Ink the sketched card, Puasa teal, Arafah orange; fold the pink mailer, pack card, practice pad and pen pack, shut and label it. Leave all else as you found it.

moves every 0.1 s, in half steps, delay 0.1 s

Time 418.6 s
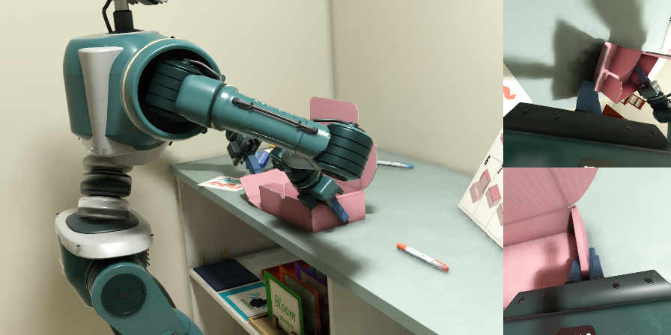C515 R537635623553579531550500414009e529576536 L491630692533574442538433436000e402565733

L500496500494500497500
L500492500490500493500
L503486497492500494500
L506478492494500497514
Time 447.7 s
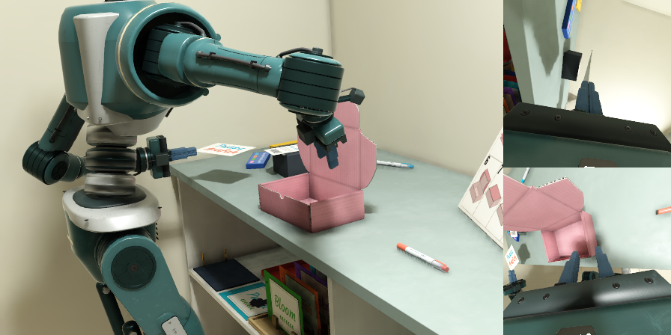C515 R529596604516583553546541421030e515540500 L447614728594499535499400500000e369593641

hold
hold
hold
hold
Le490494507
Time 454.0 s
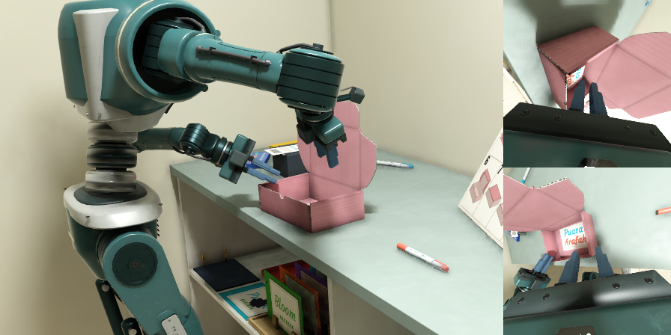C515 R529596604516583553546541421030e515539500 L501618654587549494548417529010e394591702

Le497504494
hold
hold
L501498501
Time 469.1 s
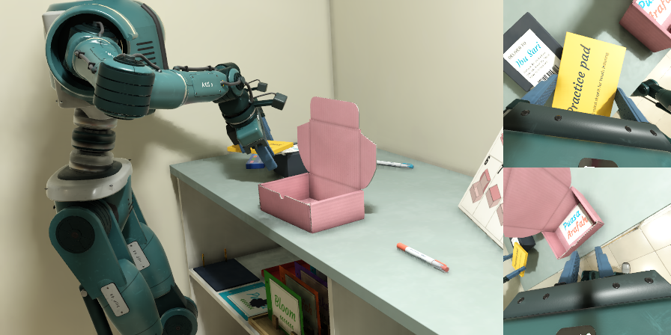C515 R499596608537583541509541409030e443539520 L490613715531592474436500423104e409581764

L482502415500532500500
L491500406499530501500
L508500404497524500500
L524502403499518499500e572550437
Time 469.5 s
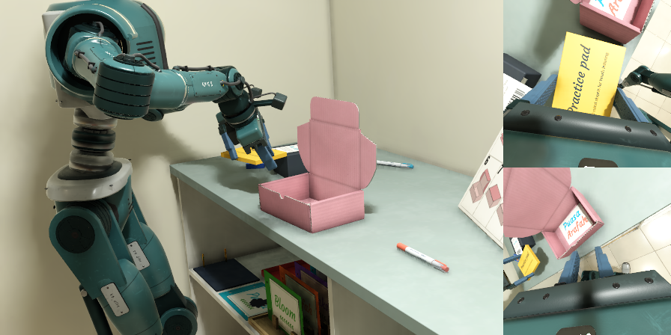C515 R499596608537583541509541409030e443539520 L487613696523592468420500440104e420587758

L538502409500510500500e577546424
L547502413500506500500
L554502415
L554502415
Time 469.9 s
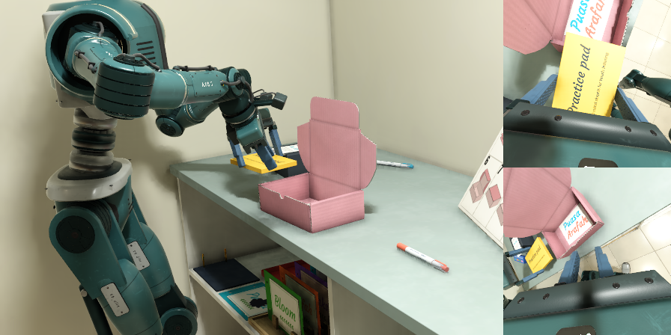C515 R500596608537583541509541409030e443539520 L496614676521592466415500447104e437595741

L553502416499502499500
L550502419
L551502421500502500500
L554502424499502501500
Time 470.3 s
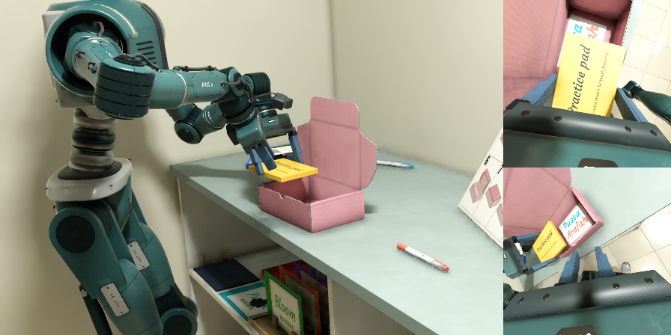C515 R499596608537583541509541409030e443539520 L508615657521592466415500448104e451596724

L551508435
L544514453499502499500
L529516478
L514514498
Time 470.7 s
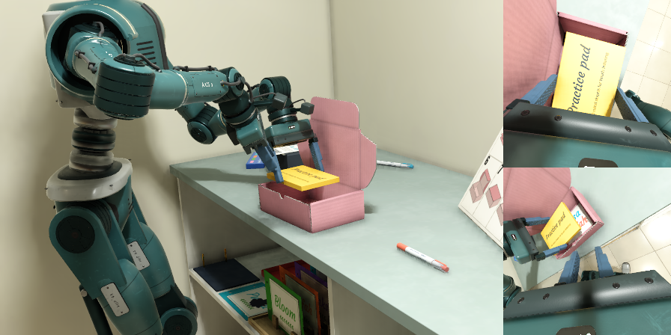C515 R499596608537583541509541409030e443539520 L518617644520592466414500450104e458593715

L503510503
L500504503
hold
hold
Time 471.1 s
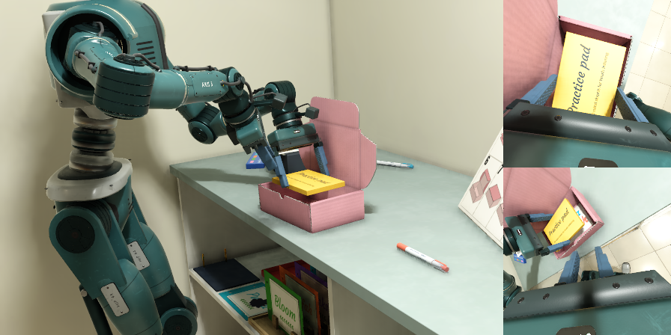C515 R499596608537583541509541409030e443539520 L519619644520592465414500449104e458594715

L501512501
L501524504
L501530504
L501530501
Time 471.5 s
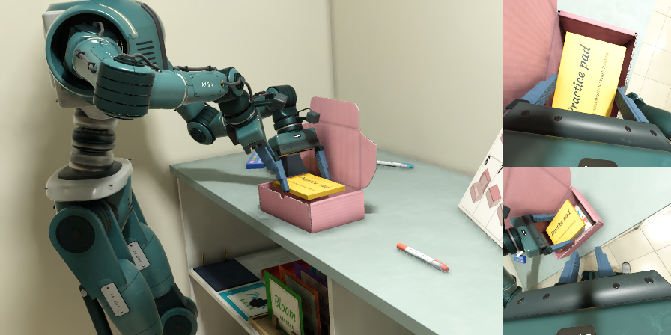C515 R499596608537583541509541409030e443539520 L519623645520592465414500449104e456595715

L501532499
L500530497
L499518499
hold
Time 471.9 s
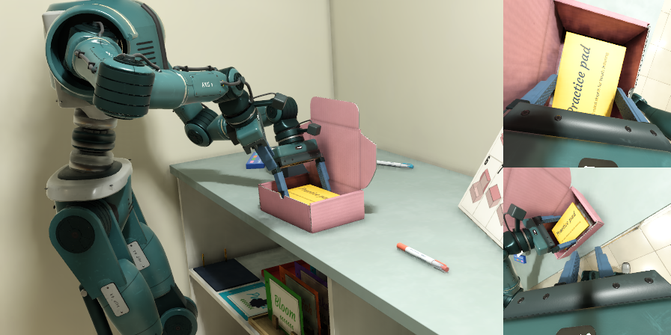C515 R500596608537583541509541409030e443539520 L519629645520592465414500449104e455596715

hold
hold
L500512500
L500524500
L500530500
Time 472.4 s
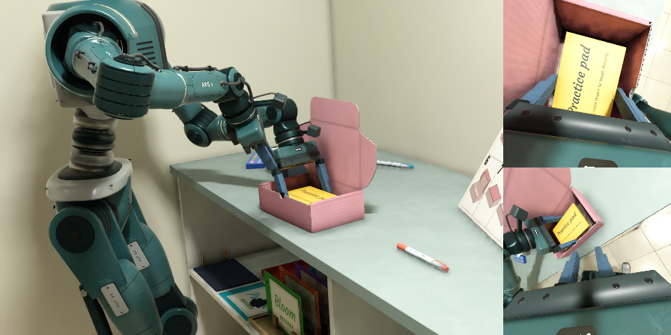C515 R499596608537583541509541409030e443539520 L519631645520592465414500449104e454596715

L499526499
L497520500
L500514500
L500506500
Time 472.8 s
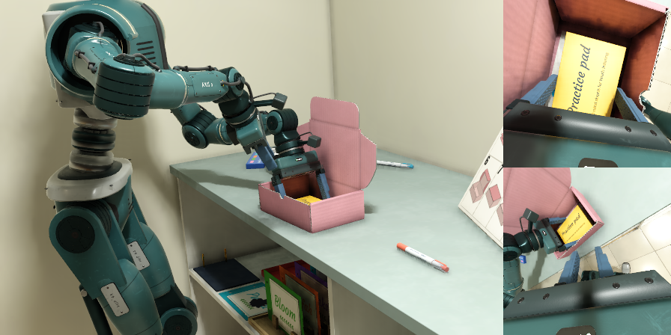C515 R499596608537583541509541409030e443539520 L519637645520592465414500449104e453597715

hold
hold
L500502500500500500514
L500502500500500500504
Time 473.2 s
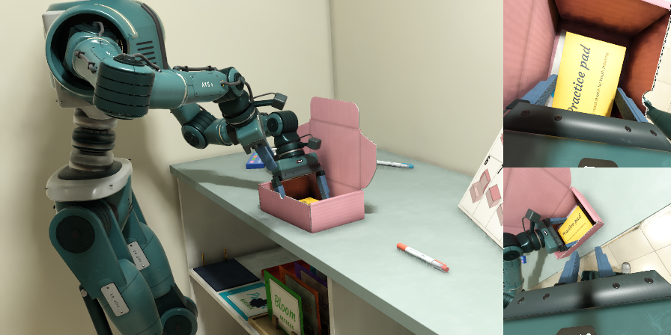C515 R499596608537583541509541409030e443539520 L519637645520592465414500449106e453597715

hold
hold
L500498500
L500492500
L500484500
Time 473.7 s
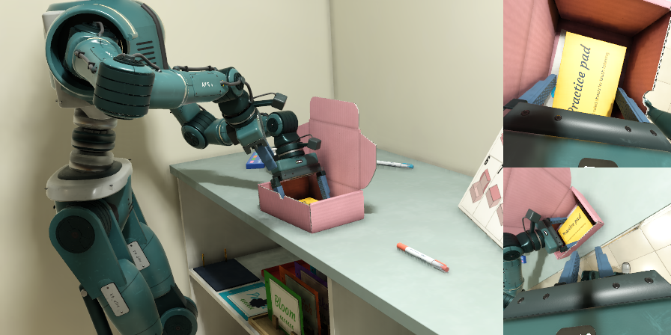C515 R499596608537583541509541409030e443539520 L519637645520592465414500449108e453597715

L500474500
L500468500500500500468
L500468500
L500460500
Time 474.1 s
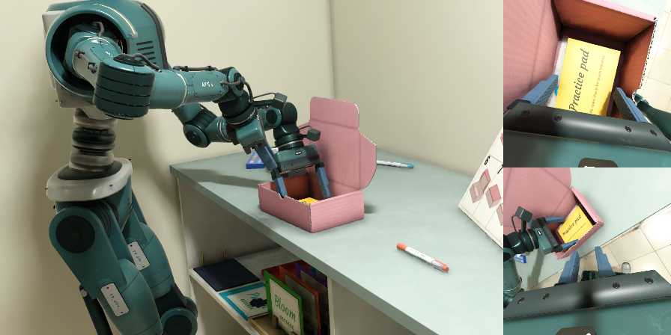C515 R499596608537583541509541409030e443539520 L519630644520592465414500449094e454596715

L499446499
L496438504500496500500
L488436514500492500500
L488450517
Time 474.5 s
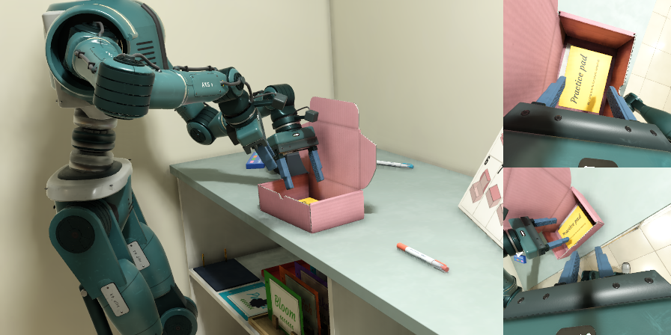C515 R499596608537583541509541409030e443539520 L518617646521592466415500447076e457594716

L496478510
L500496503500498503500
hold
L499500499500500500500
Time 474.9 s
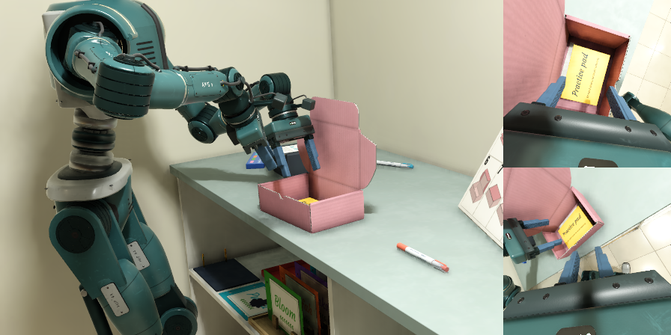C515 R499596608537583541509541409030e443539520 L517614647521592466416499445076e457594717

L488500517500492500500
L468496550499478501500e460520530
L454492574500468503500e444524542
L450494581500466503500
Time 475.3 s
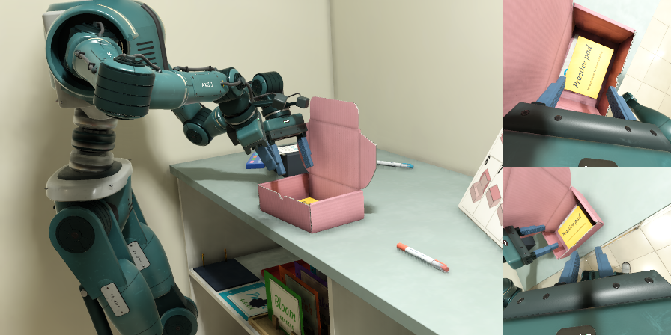C515 R500596608537583541509541409030e443540520 L513614654524592468423498437076e453596720

L450496581500466503500
L450496581498464504500
L453498581498464504500
L458500578501466504500
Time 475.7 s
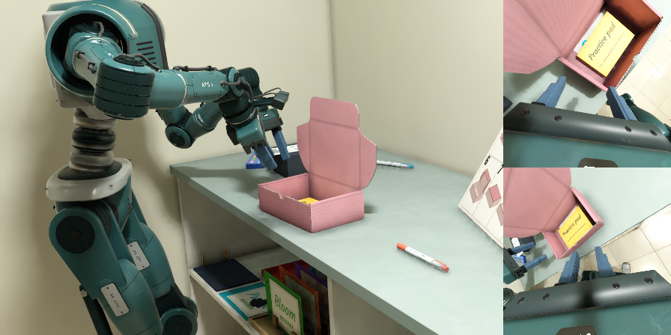C515 R499596608537583541509541409030e443540520 L500612675530592475445496417076e436599733

L467500576501466504500
L476500573500464503500
L480502572500464503500
L484502570498466504500
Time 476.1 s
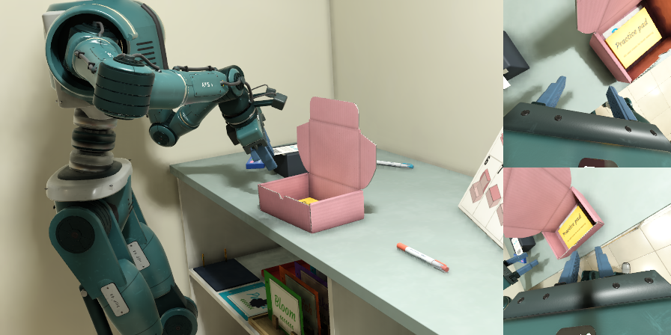C515 R499596608537583541509541409030e443540520 L494612691534593484469495405076e424598741

L490502568498466504500
L494502566501464504500
L496500565501464504500e473500504
L497500564500466503500
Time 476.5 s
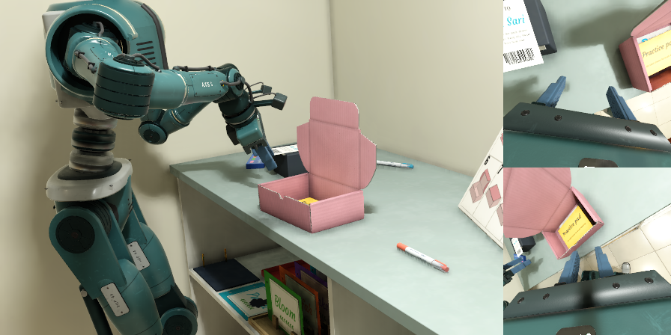C515 R499596608537583541509541409030e443539520 L492613706534594492496493400076e417597744

L497502561500466503500
L497502561501464504500
L498502562500464503500
L498502562500466503500
